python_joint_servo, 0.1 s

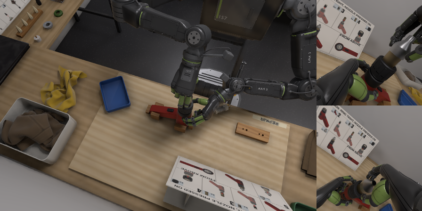R joints 102 32 -87 110 -113 87 -102, 494 -74 260, 0 0 -100, 100 0 0, 46, tips 15 16 124, 24 77 126, 6 76 125, -10 40 66, -22 39 60. L joints 41 29 -69 112 -7 -44 136, 491 -69 129, 25 -90 -34, -96 -27 0, 60, tips 15 -10 125, 24 -84 125, 6 -86 125, -10 -40 66, -21 -39 59. Torso joints 407. Camera 857 -14 962, -38 -19 -91, -36 93 -4
right.servo_j([1.788, 0.561, -1.524, 1.927, -1.975, 1.527, -1.773])
right.gripper.move(0.046)
right.move_thumb(0.015, 0.016, 0.124)
right.move_index(0.024, 0.077, 0.126)
right.move_middle(0.006, 0.076, 0.125)
right.move_ring(-0.010, 0.040, 0.066)
right.move_little(-0.022, 0.039, 0.060)
left.servo_j([0.707, 0.505, -1.202, 1.961, -0.128, -0.761, 2.368])
left.gripper.move(0.060)
left.move_thumb(0.015, -0.010, 0.125)
left.move_index(0.024, -0.084, 0.125)
left.move_middle(0.006, -0.086, 0.125)
left.move_ring(-0.010, -0.040, 0.066)
left.move_little(-0.021, -0.039, 0.059)
torso.move(0.407)

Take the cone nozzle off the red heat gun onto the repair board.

right.gripper.move(0.038)
right.move_thumb(0.015, 0.020, 0.124)
right.move_index(0.024, 0.071, 0.126)
right.move_middle(0.006, 0.071, 0.125)
right.move_little(-0.021, 0.039, 0.060)
left.gripper.move(0.056)
left.move_thumb(0.015, -0.014, 0.125)
